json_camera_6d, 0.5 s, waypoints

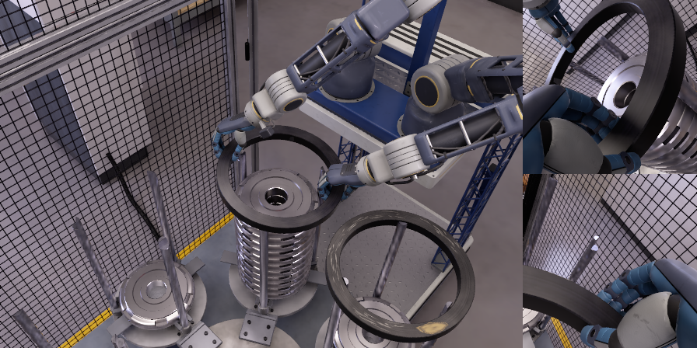R -81 -46 1183, -16 82 54, -96 -26 12, 21, tips 12 22 104, 18 56 105, 3 56 105, -10 54 102. L 171 42 1140, -8 63 77, 93 32 -16, 22, tips 13 -21 104, 19 -55 105, 4 -56 105, -10 -58 102. Camera 1940, 0 -66 -75
{"right": {"position": [-0.081, -0.046, 1.183], "rotation": [-0.241, 0.501, -0.831, -0.957, -0.264, 0.118], "gripper": 0.021, "thumb": [0.012, 0.022, 0.104], "index": [0.018, 0.056, 0.105], "middle": [0.003, 0.056, 0.105], "ring": [-0.010, 0.054, 0.102]}, "left": {"position": [0.171, 0.042, 1.140], "rotation": [0.346, -0.710, 0.614, 0.935, 0.319, -0.158], "gripper": 0.022, "thumb": [0.013, -0.021, 0.104], "index": [0.019, -0.055, 0.105], "middle": [0.004, -0.056, 0.105], "ring": [-0.010, -0.058, 0.102]}}

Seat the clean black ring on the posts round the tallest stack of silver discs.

{"right": {"position": [-0.091, -0.042, 1.201], "rotation": [-0.244, 0.496, -0.834, -0.958, -0.259, 0.126], "gripper": 0.007, "thumb": [0.017, 0.059, 0.085], "index": [0.017, 0.036, 0.097], "middle": [0.003, 0.045, 0.101], "ring": [-0.010, 0.047, 0.099]}, "left": {"position": [0.162, 0.043, 1.155], "rotation": [0.349, -0.707, 0.615, 0.934, 0.315, -0.167], "gripper": 0.007, "thumb": [0.018, -0.059, 0.085], "index": [0.017, -0.030, 0.094], "middle": [0.004, -0.046, 0.102], "ring": [-0.009, -0.051, 0.100]}}
